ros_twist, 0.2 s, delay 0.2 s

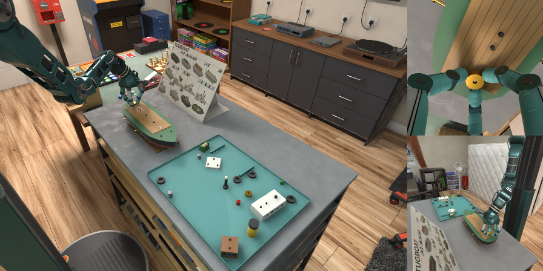R 497 256 936, -1 0 -100, -100 8 1, 23, tips 0 -20 152, 17 10 151, -17 10 151. Base. Camera 36 -767 1586, 52 58 -63, 74 -67 0

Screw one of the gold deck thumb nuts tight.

twist: {linear: {x: 0.000, y: 0.000, z: 0.002}, angular: {x: 0.00, y: 0.00, z: 0.13}}
gripper: {position: 0.025}
thumb: {thumb_x: 0.000, thumb_y: -0.005, thumb_z: 0.001}
index: {index_x: 0.011, index_y: 0.006, index_z: 0.003}
middle: {middle_x: 0.008, middle_y: -0.006, middle_z: 0.006}
cmd_vel: {linear: {x: 0.000, y: 0.000}, angular: {z: 0.00}}
